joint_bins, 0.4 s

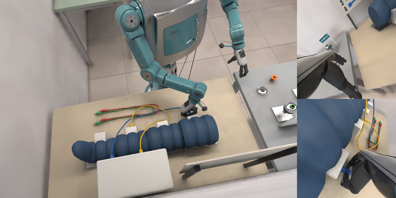R joints 24 -2 -37 75 -4 -101 154, 430 -94 828, 32 26 -91, -37 -85 -38, 3, tips 15 34 105, 18 59 108, 7 45 63. L joints -13 41 -13 132 12 -70 37, 339 271 933, 0 0 -100, -100 0 0, 96, tips 15 12 123, 21 -106 124, 4 -106 125. Torso joints 430. Base. Camera 713 -454 1928, -42 15 -90, 48 88 -7

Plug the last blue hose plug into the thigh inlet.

132 130 125 126 133 129 130 0 128 128 128 128 128 128 128 128 128 128 128 128 128 128 128 128 255 128 128 128 128 128 128 128 128 128 128 128 128 128
